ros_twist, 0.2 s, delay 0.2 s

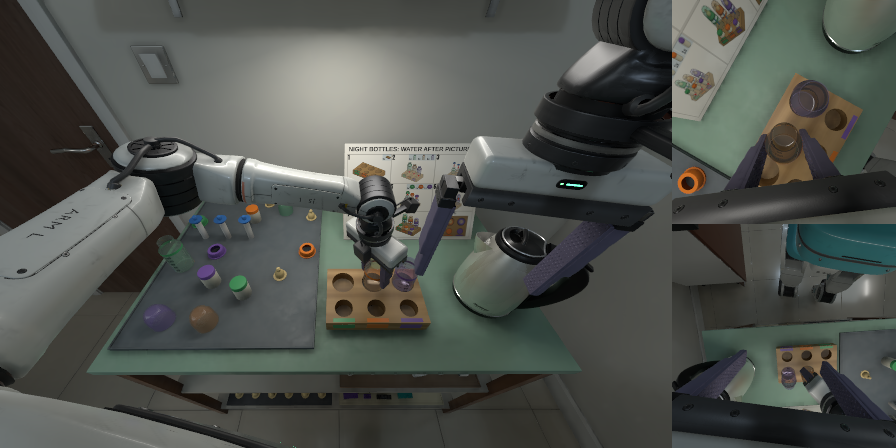R 350 -127 310, 0 0 -100, 0 100 0, 128. L 481 -13 78, 13 -11 -99, -65 -76 0, 54. Base. Head 12 44. Camera 150 17 557, 70 15 -69, 21 -98 0

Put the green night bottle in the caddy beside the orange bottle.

right_twist: {linear: {x: 0.000, y: 0.000, z: 0.000}, angular: {x: 0.00, y: 0.00, z: 0.00}}
right_gripper: {position: 0.128}
left_twist: {linear: {x: -0.001, y: 0.005, z: 0.015}, angular: {x: 0.00, y: 0.00, z: 0.00}}
left_gripper: {position: 0.074}
cmd_vel: {linear: {x: 0.000, y: 0.000}, angular: {z: 0.00}}
head: {pan: 0.00, tilt: 0.00}
